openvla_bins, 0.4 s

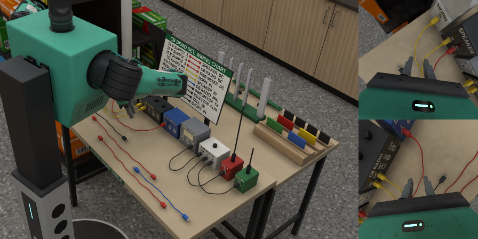R -230 -28 2059, 28 78 55, -12 60 -79, 29. L -419 -174 2232, -4 53 84, 100 9 -1, 29. Base. Camera 1335, 7 -79 -60

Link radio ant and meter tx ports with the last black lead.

116 150 106 123 171 162 67 108 143 113 132 85 95 67 128 128 128
